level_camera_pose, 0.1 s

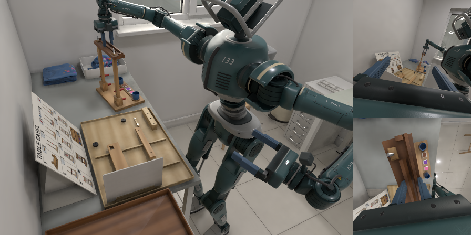R -330 541 1314, 0 100 0, 80 0 60, 29. L 220 474 508, -77 -14 62, 63 0 78, 110. Base. Camera 876, 4 61 79, 100 -6 0
R418635578500600500580500560029 L555618377423486562563500578110 B500500500

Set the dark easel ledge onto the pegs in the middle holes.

R418637578500600500580500560000
